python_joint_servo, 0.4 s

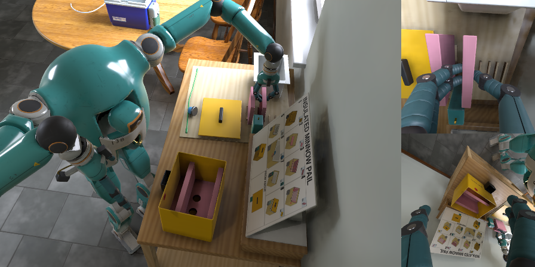R joints 96 76 -42 104 117 -103 -99, 404 -206 1223, 11 29 -95, -94 35 0, 126, tips 0 -75 146, 12 74 147, -12 74 147. L joints 68 105 -78 94 -75 70 39, 363 560 936, 0 0 -100, 81 59 0, 12, tips 0 15 145, 12 -14 146, -12 -14 146. Torso joints 481. Base. Camera 856 -391 1942, -43 47 -77, 74 67 0
right.servo_j([1.674, 1.319, -0.734, 1.807, 2.047, -1.792, -1.729])
right.gripper.move(0.126)
right.move_thumb(0.000, -0.075, 0.146)
right.move_index(0.012, 0.074, 0.147)
right.move_middle(-0.012, 0.074, 0.147)
left.servo_j([1.183, 1.831, -1.357, 1.646, -1.303, 1.229, 0.689])
left.gripper.move(0.012)
left.move_thumb(0.000, 0.015, 0.145)
left.move_index(0.012, -0.014, 0.146)
left.move_middle(-0.012, -0.014, 0.146)
torso.move(0.481)
base.move(0.000, 0.000, 0.000)

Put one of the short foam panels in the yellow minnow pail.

left.servo_j([1.223, 1.858, -1.312, 1.644, -1.289, 1.317, 0.685])
left.gripper.move(0.000)
left.move_thumb(0.000, -0.006, 0.135)
left.move_index(0.012, 0.002, 0.139)
left.move_middle(-0.012, 0.002, 0.139)
